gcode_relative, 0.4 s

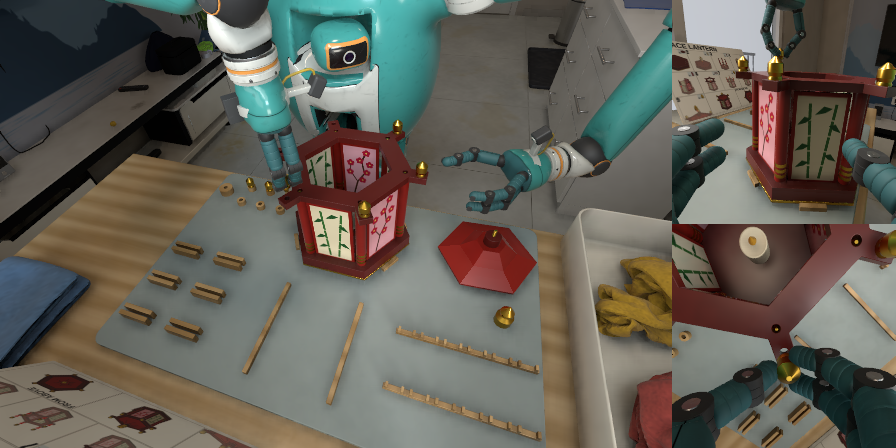R 462 41 1021, 1 3 -100, 70 71 3, 6, tips 0 -12 145, 12 12 146, -12 11 147. L 302 296 935, 50 -86 0, -86 -50 0, 89, tips 0 54 145, 12 -53 146, -12 -53 147. Base. Camera 796 265 1340, -62 -27 -74, -33 94 -7

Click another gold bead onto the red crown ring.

T1 G91 G1 X0.9 Y-0.3 Z-10.9 A0.0 B0.0 C0.0 S0.0
T2 G91 G1 X0.0 Y0.0 Z0.0 A0.0 B0.0 C0.0 S89.5
